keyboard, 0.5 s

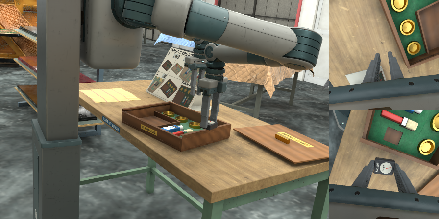R 197 413 1285, 0 100 0, 60 0 80, 56. L 179 397 1671, -1 100 -1, -90 -1 -43, 23. Base. Camera 526, 2 28 96, 100 -9 0

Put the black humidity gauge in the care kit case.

R> a42 f20 w52 e9 x3 L> a1 w1
